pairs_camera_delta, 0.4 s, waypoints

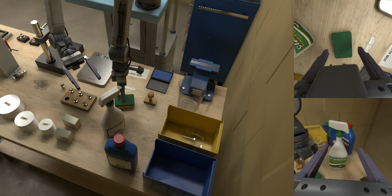R -232 -65 870, 59 75 -28, -79 48 -39, 80. L -111 -24 1025, -2 60 80, -9 -80 59, 80. Camera 891, 2 -60 -80

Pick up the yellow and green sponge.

R: position x=+0 y=+0 z=+0 rotation rx=+0.0 ry=+0.0 rz=-0.1 | L: position x=+0 y=+6 z=+8 rotation rx=-0.2 ry=-1.0 rz=-0.5 grip=+1
